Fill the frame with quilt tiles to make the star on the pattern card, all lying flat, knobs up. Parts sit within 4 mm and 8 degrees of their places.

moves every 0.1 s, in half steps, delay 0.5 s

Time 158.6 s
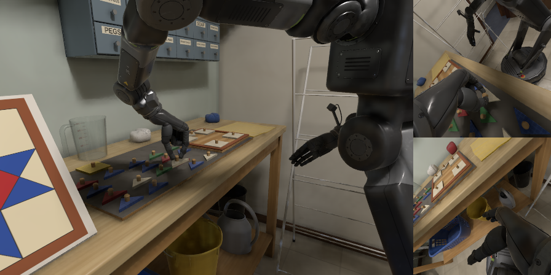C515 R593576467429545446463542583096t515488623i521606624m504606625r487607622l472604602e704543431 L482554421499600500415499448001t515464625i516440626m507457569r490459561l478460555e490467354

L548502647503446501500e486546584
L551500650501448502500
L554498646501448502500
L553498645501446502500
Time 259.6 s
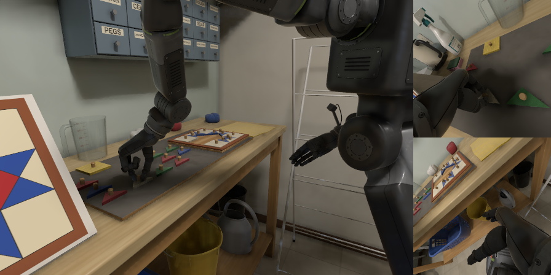C515 R593576467429545446463542583096t515488623i521606624m504606625r487607622l472604602e704543431 L458566406500600499600500496001t515465624i516442626m507456570r491460563l479461556e490456356

L520454542499520498500
L531480572500534500500
L544500601500546500500
L551502620500556500500
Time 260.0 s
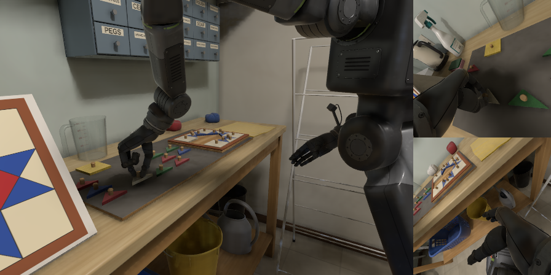C515 R593576467429545446463542583096t515488623i521606624m504606625r487607622l472604602e704543431 L458560406500600499600500496001t515465624i516442626m507456569r490459561l479460556e491452356

L555502627500560500500
L557500626500560500500
L559500625502560499500
L559498625502560499500
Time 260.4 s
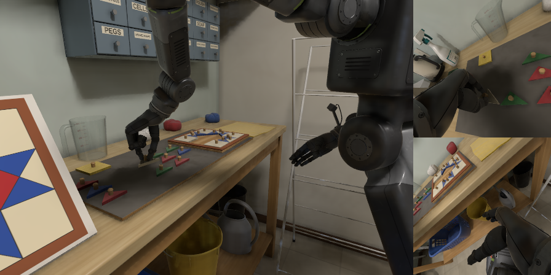C515 R593576467429545446463542583096t515488623i521606624m504606625r487607622l472604602e704543431 L463554419500600499597500474001t515465624i516442626m507456569r490459561l479460556e491451356

L557498626502560499500
L556498629501560502500
L555500631501562502500
L556502629500562500500
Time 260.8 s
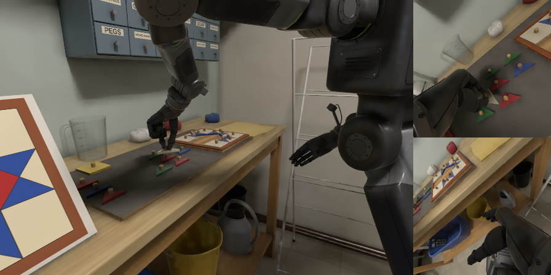C515 R593576467429545446463542583096t515488623i521606624m504606625r487607622l472604602e704543431 L475554445500600499577499437001t515465624i516442626m507456569r490459561l479460556e488471358

L550504614500556500500i501505498l500500499
L542506596503546501500
L527518562503530501500
L514532533503516501500
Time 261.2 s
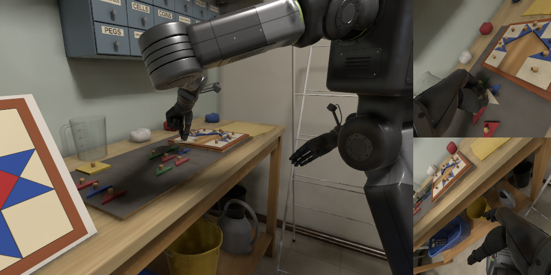C515 R593576467429545446463542583096t515488623i521606624m504606625r487607622l472604602e704543431 L486554470500600499544499410001t515465624i516442626m507456569r490459561l479460556e489497371

L506534511500506500500
L503526501500502500500
L502514499
hold
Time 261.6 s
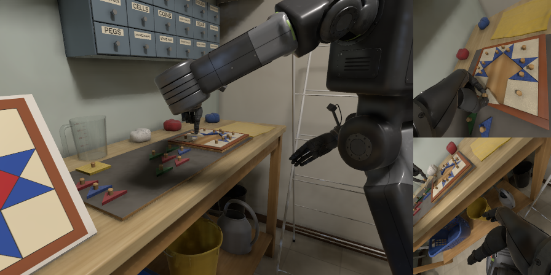C515 R593576468429545446463542583096t515488623i521606624m504606625r487607622l472604602e704543431 L495555490500600499513499401001t515465624i516443625m507456569r490459561l478460555e492507389

hold
hold
hold
hold
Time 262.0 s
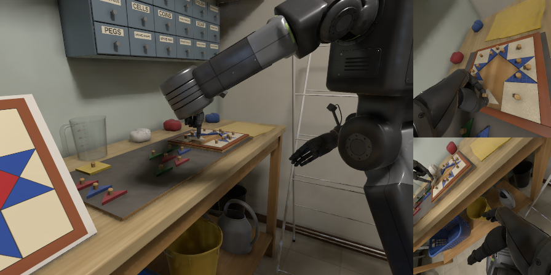C515 R593576467429545446463542583096t515488623i521606624m504606625r487607622l472604602e704543431 L495560492500600499510499400001t515465624i516443625m507456569r490459561l478460555e493510390

L500502500
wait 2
L500502504500490500500
L498502507500482500500
L500502506500486500500
L501504504
L501510502
L500514500
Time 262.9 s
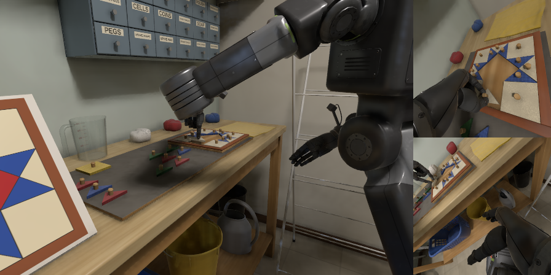C515 R593576468429545446463542583096t515488623i521606624m504606625r487607622l472604602e704543431 L495560492499600499512500401001t515465624i516443625m507456569r490459561l478460555e493510390

L501512497
L501510497500504500500
L498508494500512500500
L497506491500518500500
